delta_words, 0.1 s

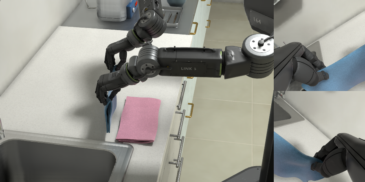R -98 754 1299, -21 97 -11, -98 -21 5, 0, tips 13 29 104, 19 42 105, 4 41 105, -10 38 102, -23 40 92. L -109 753 1135, -20 96 18, 98 21 -6, 1, tips 15 -28 105, 18 -42 106, 6 -42 104, -10 -40 101, -23 -40 92. Camera 886, -1 54 84, 100 2 0

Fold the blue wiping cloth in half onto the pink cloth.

R left 5 near 12 cw 1 tipleft 2t505538477i495476486m500488493l500501500 L left 6 down 3 near 14 tipnear 1 tipleft 1 close 1t504459475i496525486m498507496r500502499
